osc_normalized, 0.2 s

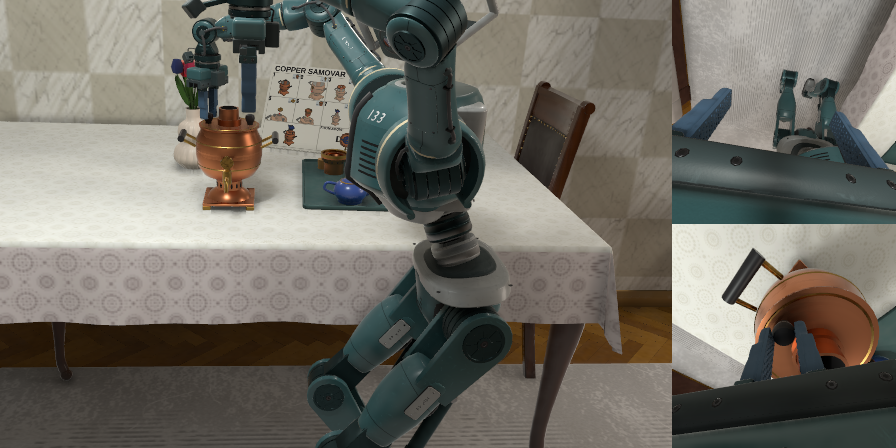R 469 -524 1026, 0 0 -100, -59 -80 0, 24. L 352 224 1230, 0 0 -100, 0 -100 0, 110. Base. Camera 335 1353 1466, -11 -92 -37, -99 10 5

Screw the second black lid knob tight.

[0.006, 0.002, -0.007, 0.001, -0.006, -0.010, 0.29, 0.000, 0.000, 0.000, 0.000, 0.000, 0.000, -1.00, 0.000, 0.000, 0.000]
